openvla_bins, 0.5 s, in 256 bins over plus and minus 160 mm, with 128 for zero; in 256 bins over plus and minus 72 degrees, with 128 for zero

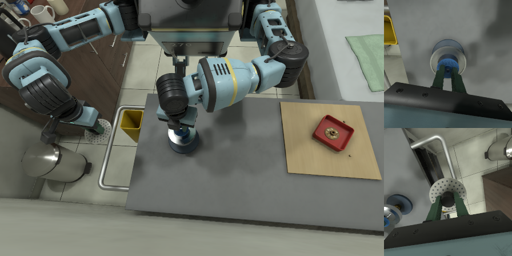R -318 4 610, 4 39 92, -98 -14 11, 29. L -39 -3 638, 4 39 92, 96 22 -14, 17. Base. Camera 709, -5 -39 -92

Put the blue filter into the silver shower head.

128 128 128 128 128 128 0 130 129 132 128 128 128 27 128 128 128
